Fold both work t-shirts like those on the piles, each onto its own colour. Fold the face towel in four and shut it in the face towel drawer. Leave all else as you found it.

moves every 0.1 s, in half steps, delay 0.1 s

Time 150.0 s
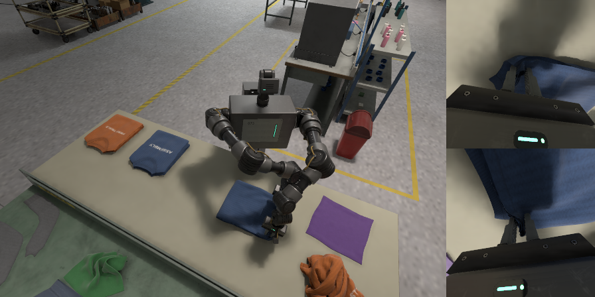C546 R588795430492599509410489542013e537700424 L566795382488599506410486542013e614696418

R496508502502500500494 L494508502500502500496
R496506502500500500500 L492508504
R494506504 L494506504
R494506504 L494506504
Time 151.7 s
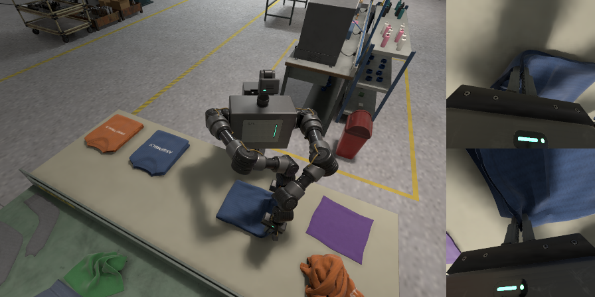C546 R583785432500600504409498542009e527692421 L563785384481598510411478541007e617690418

R478448511492494494500 L486448506506494510500
R480454511492494494500 L486456506506494508500
R482466509494494496500 L486464506506496506500
R486480506 L490476504504496504500
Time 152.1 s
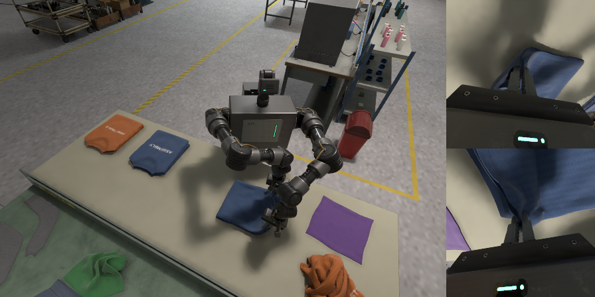C546 R579775434504600498408504538009e521685420 L560776385475596513412472537007e620686419

R494492504500498498500
hold
hold
hold
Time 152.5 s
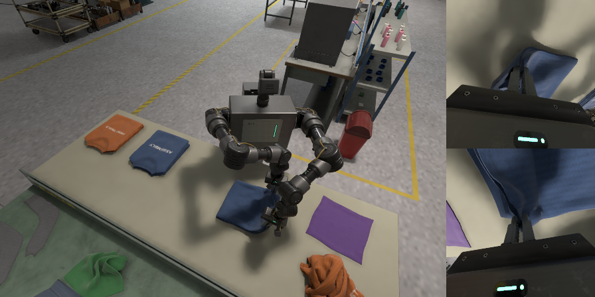C546 R578774434505600498408505538009e520684420 L559775385474596513411471536007e620686419

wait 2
R498498500 L500498500
R492488504498496498500 L496488502502498500500
R482474507496492496500 L492474504504494502500
R468456513496488494500e458460501 L488454506504488502500
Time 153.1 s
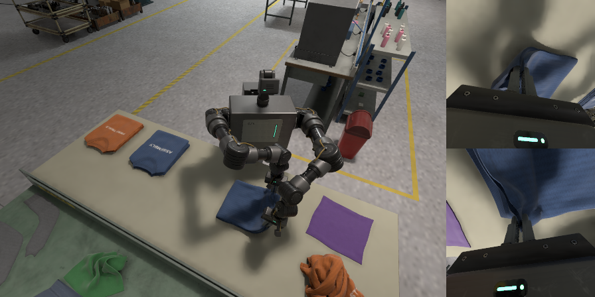C546 R577772435506600497407507535009e517683420 L559773385473595514411470534007e620685419

R456442515496484494500 L486440508506484502500
R452434515494480494500 L488432508508482502500
R454434513494478494500 L490432506510480500500
R456434511496476496500 L494432504508478498500
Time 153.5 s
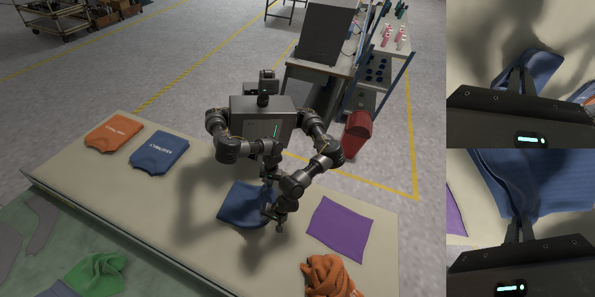C546 R568760437511599494403512523009e506672421 L556760386470594515408468521006e621679421

R456432513498476500500 L496434504508478498500
R454428511498474500500 L500432504508476498500
R454428511498474500500 L504430504506474496500
R452428507500472500500 L506428504504474496500
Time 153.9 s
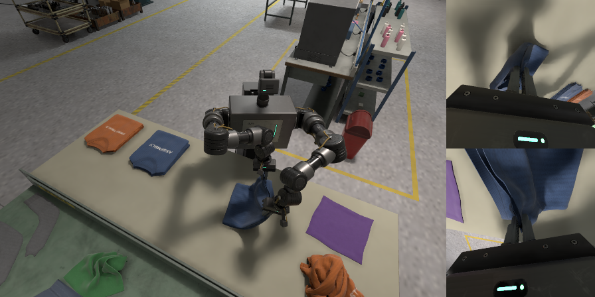C546 R558746439513599494401513506009e493662424 L556746387469594515405469504006e622672423

R452430507502472500500 L508430506504474496500
R452430503502470500500e427458534 L512432506506472496500
R454430501500468500500 L516432508506470494500
R460432495498464500500e437460542 L518436509506466494500
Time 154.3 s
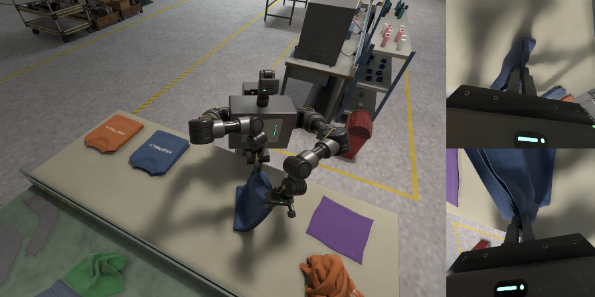C546 R550733440514599497402514488008e478654431 L558734388469594512405471487006e624664426

R464436489498462500500e447456549 L520438511506464494500
R470446483496462500500e459460543 L524446511506464494500e519460523
R475452479494462502500e469470533 L530450513506464494500e521454527
R479460479492462502500e479480525 L534460513506464492500e523458527
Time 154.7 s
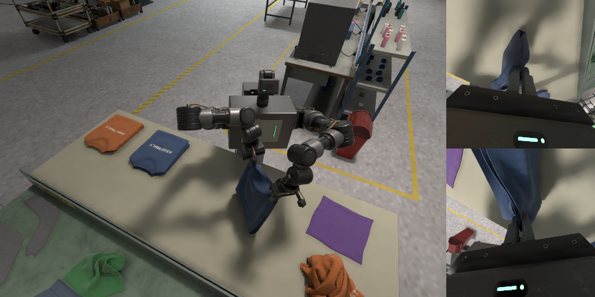C546 R542721438515599498408513463008e469647439 L562722390471595508411476462006e628656431

R479462475492462504500e483480526 L538462513506462492500e523466525
R479466473492462504500e487474530 L540464513506462492500e527468525
R479472471492464504500e489470534 L540466515504464492500e527468527
R481474471490464504500e491474530 L538470515504464492500e525472525
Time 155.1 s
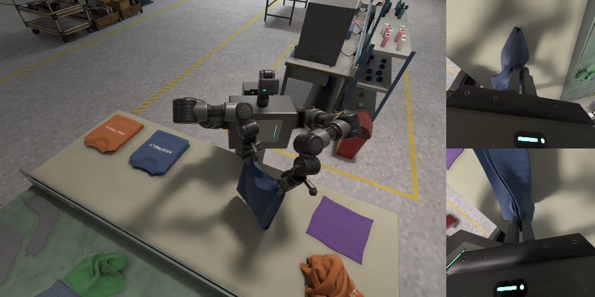C546 R538713432514599497423508437008e466642445 L571714393475597504424483437006e634649436

R481478473490462504500e493484522 L534476517504464494500e521474525
R483480472492462504500e496490514 L529480519504464494500e519474525
R485484470492462504500e500488512 L525482521504464492500e517472526
R489484470492464504500e506482516 L521484523504464492500e513472526
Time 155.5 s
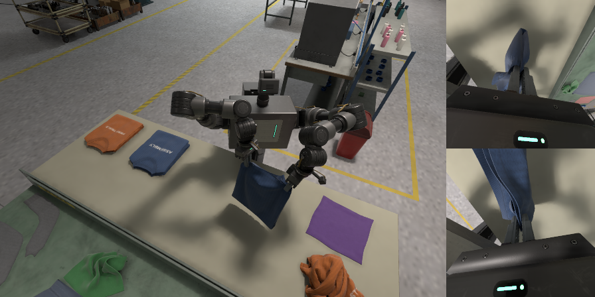C546 R534709427512599494439503421008e465639449 L576710396478598501440487421006e638644441

R493486468492462504500e511476522 L521484525504462494500e515478524
R495486468492462506500 L523486527504462494500
R499488466490462506500 L523486527502462494500e515482522
R503488462490464506500 L523488525502464492500e513478526
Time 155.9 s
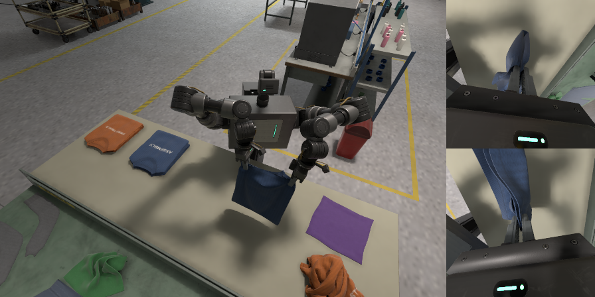C546 R533706419511599492465496407008e467635452 L581707401483599498465492407006e642640446

R503490460492464506500 L521488525500464492500e513478526
R505492462492464506500 L521492527500464494500e511480526
R507494462492464506500 L519494529500464494500e511478528
R509496468494470504500 L517496524500470494500e507484522
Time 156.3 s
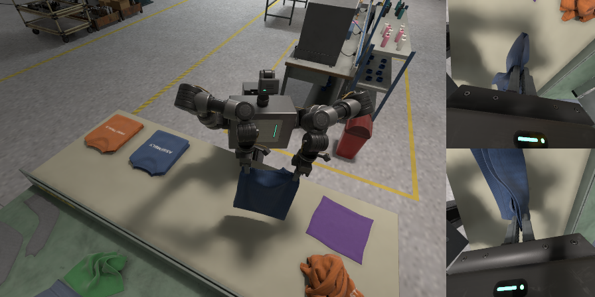C546 R533705412510599489486491401008e472634451 L585705406488599495486493401006e644636451

R507498476496478504500 L511496518500478496500e506490512
R502500486498488502500 L506498508500488498500
hold
hold
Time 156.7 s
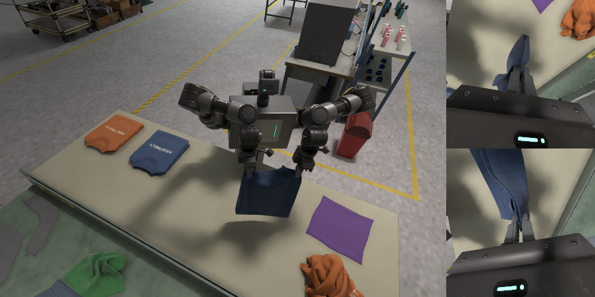C546 R535705408509599488499488401008e474634451 L587705409491599493500493400006e645635453

R500500502498500500500
L500500502
hold
R500498500
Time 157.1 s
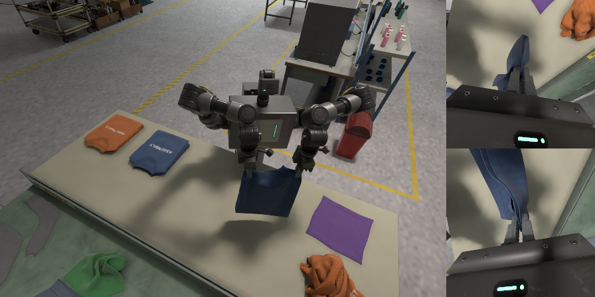C546 R535705408509599488499488401008e474634451 L587705409491599493499493400006e645635453

hold
hold
hold
hold
hold
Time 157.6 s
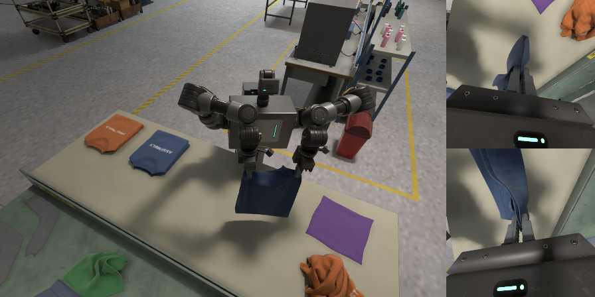C546 R535705408509599488499488401008e474634451 L587705409491599493499493400006e645635453

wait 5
B499500503
B495500511
B491500521
B487500529
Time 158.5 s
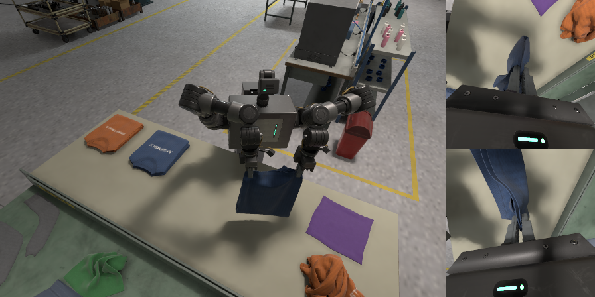C546 R539705409510599488504488401008e477634450 L592705412492599493504493400006e647635457

R504496504 B484499538
L504498504500498500500 B480499546
B477499552
R502500502 B473499559
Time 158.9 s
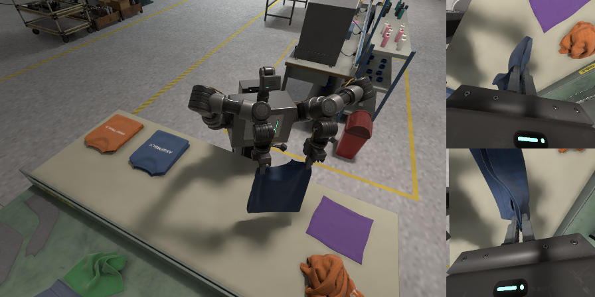C546 R554705415511599489516488402008e487634448 L606705425493599492517493402006e655635478

R501498504500498500500 B471498566
R501498504 L501498504 B469498572
B467498575
B465498578
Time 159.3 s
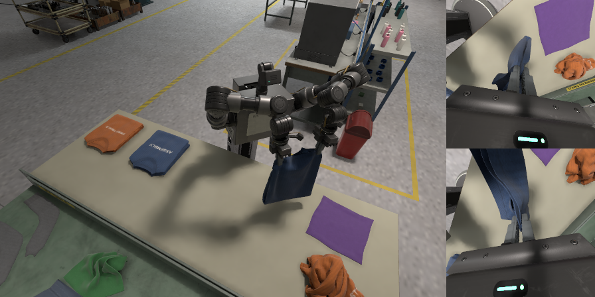C546 R579705433513599493539488409008e504634448 L627705455495599490540493409006e662635513

B465497581
B465497582
B465497581
B465497580
